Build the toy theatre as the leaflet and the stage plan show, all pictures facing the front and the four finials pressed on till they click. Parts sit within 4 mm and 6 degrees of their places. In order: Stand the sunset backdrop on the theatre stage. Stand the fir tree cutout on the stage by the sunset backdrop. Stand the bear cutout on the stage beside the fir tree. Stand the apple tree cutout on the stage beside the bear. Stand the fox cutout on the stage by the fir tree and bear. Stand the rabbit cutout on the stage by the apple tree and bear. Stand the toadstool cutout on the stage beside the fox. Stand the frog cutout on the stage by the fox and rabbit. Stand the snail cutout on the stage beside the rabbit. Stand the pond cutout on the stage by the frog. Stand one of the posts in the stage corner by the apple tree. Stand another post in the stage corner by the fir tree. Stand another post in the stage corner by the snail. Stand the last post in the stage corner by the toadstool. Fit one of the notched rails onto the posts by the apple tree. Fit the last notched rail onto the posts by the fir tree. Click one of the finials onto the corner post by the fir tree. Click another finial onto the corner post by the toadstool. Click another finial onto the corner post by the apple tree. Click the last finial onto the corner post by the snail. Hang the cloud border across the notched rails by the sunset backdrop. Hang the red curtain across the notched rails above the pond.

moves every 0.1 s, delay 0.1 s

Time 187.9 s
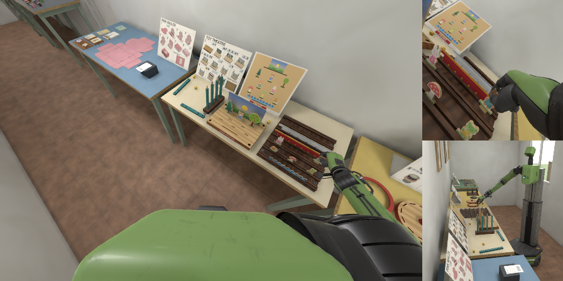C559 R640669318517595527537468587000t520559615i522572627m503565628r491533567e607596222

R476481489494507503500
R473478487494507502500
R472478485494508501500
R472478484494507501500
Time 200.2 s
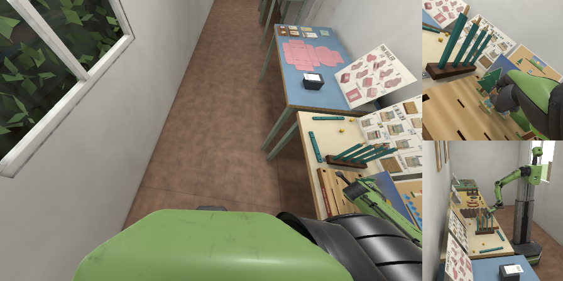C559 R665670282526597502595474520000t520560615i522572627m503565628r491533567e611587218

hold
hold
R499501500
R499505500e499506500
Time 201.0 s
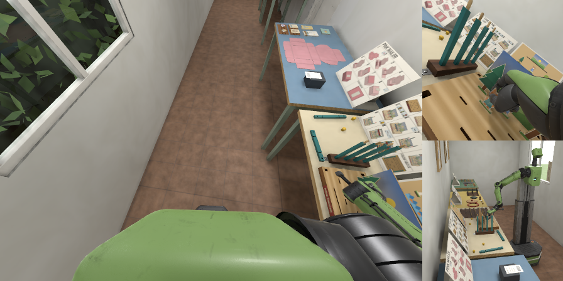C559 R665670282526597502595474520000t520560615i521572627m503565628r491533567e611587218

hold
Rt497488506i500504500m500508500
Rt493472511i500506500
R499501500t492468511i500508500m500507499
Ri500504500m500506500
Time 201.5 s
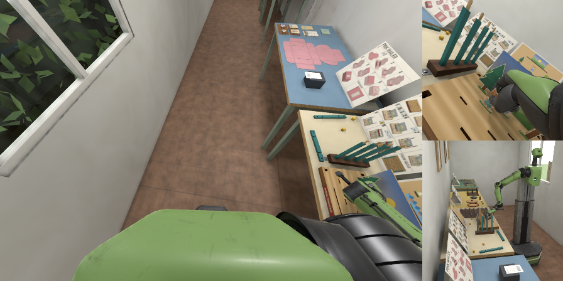C559 R665670282526597502595474520006t518551620i521575627m503570628r491533567e612588218

Rt500500501i500500499m501502499
Rt502511498m501501499
Rt503513497m501499498
hold
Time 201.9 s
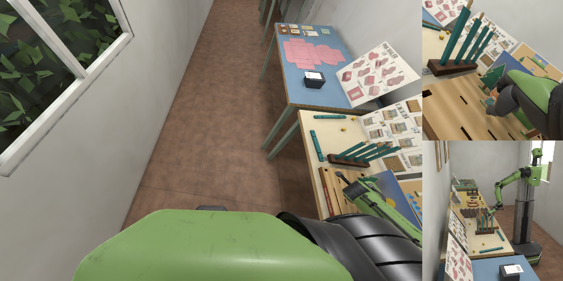C559 R665670282526597502595474520026t514535626i521578626m503574627r491533567e611588218

hold
Rm500501500
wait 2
R500497500
R500491500e501491500
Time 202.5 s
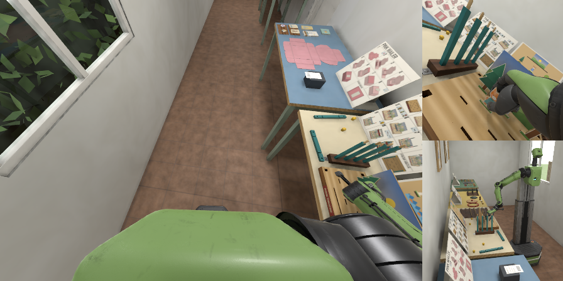C559 R665670282526597502595474520018t516543623i521578626m504574626r491533567e611588218

R500483500e500483500
R500478500e499479500
R500480500e499481500
R500488500e499489500
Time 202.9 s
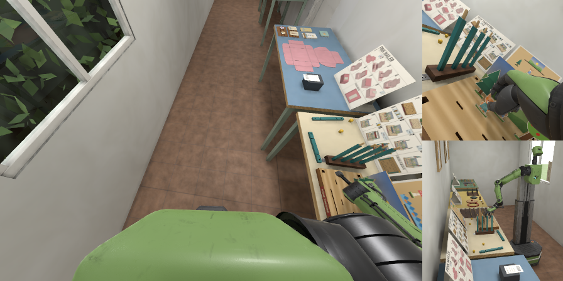C559 R665670282526597502595474520018t516543623i521578626m504574626r491533567e612588218

hold
hold
hold
hold
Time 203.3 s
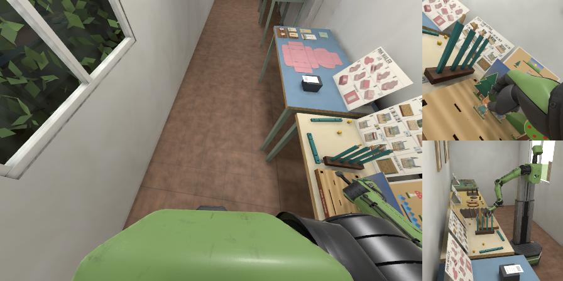C559 R665670282526597502595474520018t516543623i521578626m504574626r491533567e611588218

R498490508499500498500
R498479516497500495500
R498466524495501492500
R498457527494502491500
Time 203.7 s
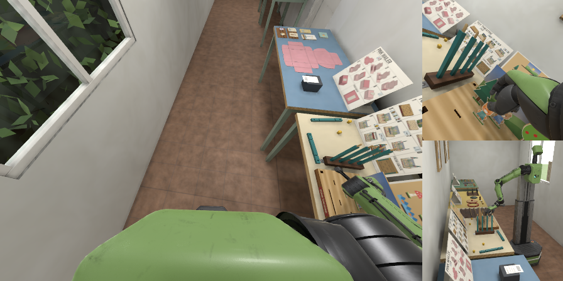C559 R665664286530595499593471520018t516543623i521578626m504574626r491533567e612587220

R498451527495502490500
R499449524495502490500
R499449520496503491500
R499449518496503492500
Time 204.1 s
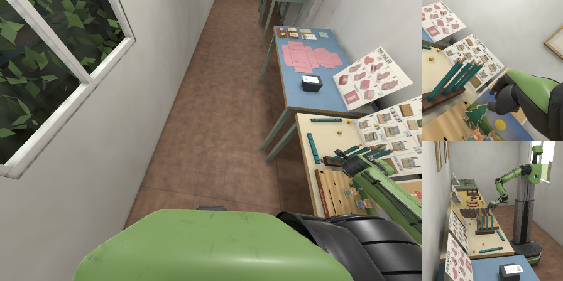C559 R665644296543590491589460520018t516543623i521578626m504574626r491533567e615584226

R498454515497503493500
R497461511498503494500
R497472507499502496500
R498481504500501497500
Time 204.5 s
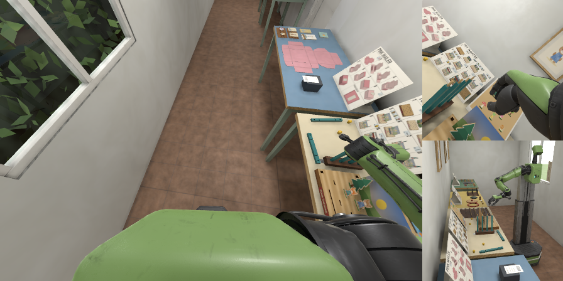C559 R664626302551585486586452518018t516543623i521578626m504574626r491533567e617580231

R499489502
R500493501500501499500
R500496501
R500498501
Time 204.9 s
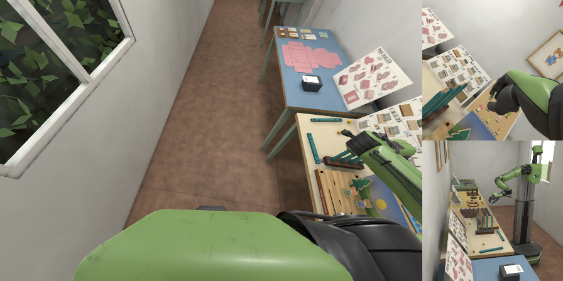C559 R664622303552584485585450517018t516543623i521578626m504574626r491533567e618578233

R500499500
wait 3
B500500505
B500500518
B500500531
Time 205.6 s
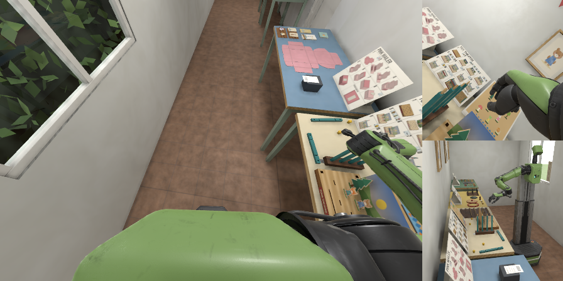C559 R664622303552584485585450517018t516543623i521578626m504574626r491533567e618578233

R498499502 B500500534
B500500523
B504500509
R501500498 B513500500
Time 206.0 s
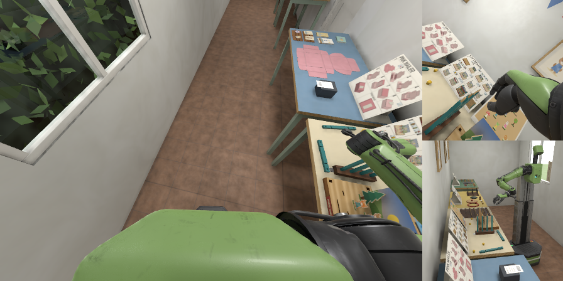C559 R664621303552584485585450517018t516543623i521578626m504574626r491533567e618578233

B526500499
B539500499
B550500500
B559500500
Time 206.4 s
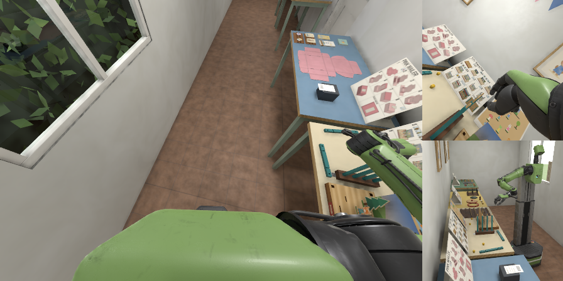C559 R664621304552584486585450517018t516543623i521578626m504574626r491533567e618578235

B564500500
R500500499 B567500499
B566500499
B562500500
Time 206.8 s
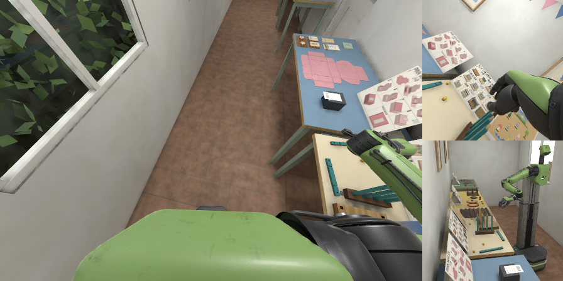C559 R664621303552584485585450517018t516543623i521578626m504574626r491533567e618578233

B556500500
B547500500
B536500500
B523500500
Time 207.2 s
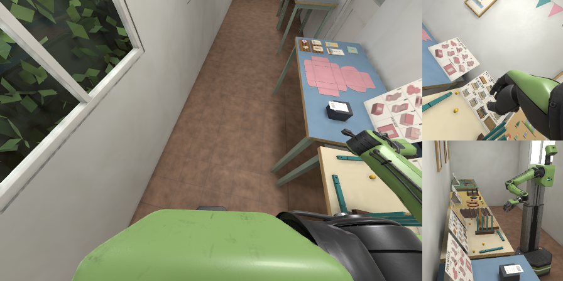C559 R664622303552584485585450517018t516543623i521578626m504574626r491533567e618578232

B511500499
B502500495
B499500487
B499500477
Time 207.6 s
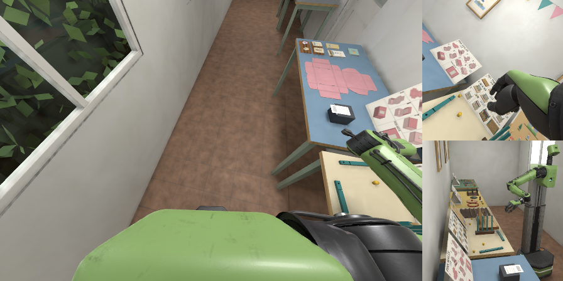C559 R664622303552584485585450517018t516543623i521578626m504574626r491533567e618578232

B500500467
R501501500 B500500458
B500500449
B500500442
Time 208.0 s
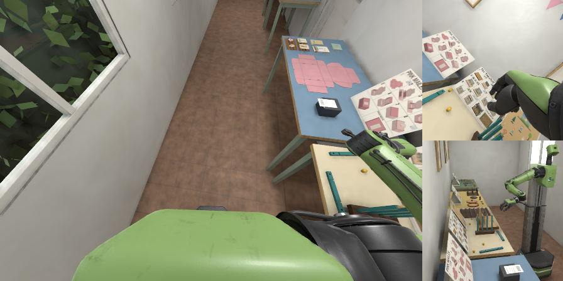C559 R664622303552584485585450517018t516543623i521578626m504574626r491533567e618578233

R500499498500500500500 B500500435
B500500429
B500500424
B500500420
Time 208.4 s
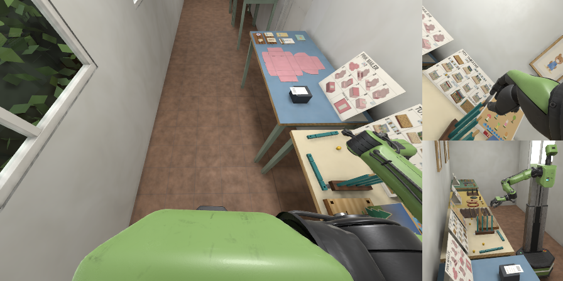C559 R664622303552584485585450517018t516543623i521578626m504574626r491533567e618578233

B500500417
B500500415
B500500415
B500500415
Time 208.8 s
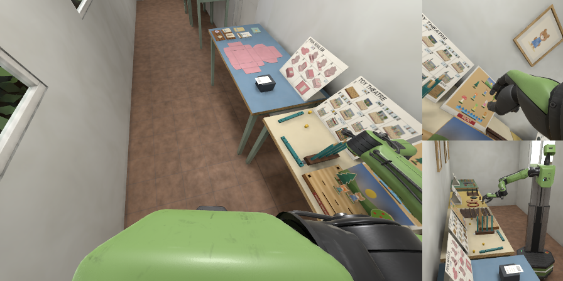C559 R664622303552584485585450517018t516543623i521578626m504574626r491533567e618578233

B500500417
B500500419
B500500423
B500500429
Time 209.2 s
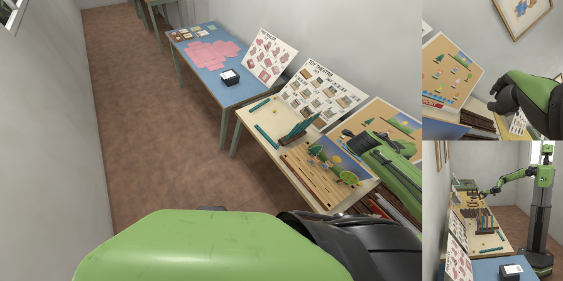C559 R664622303552584485585450517018t516543623i521578626m504574626r491533567e618578233

B500500435
B500500442
B500500450
B500500458
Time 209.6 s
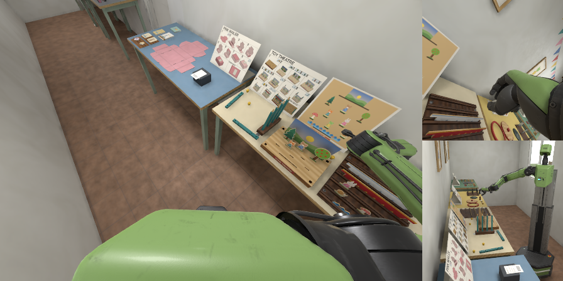C559 R664622303552584485585450517018t516543623i521578626m504574626r491533567e618578233

B500500467
R499499501 B500500477
B500500487
R499499502
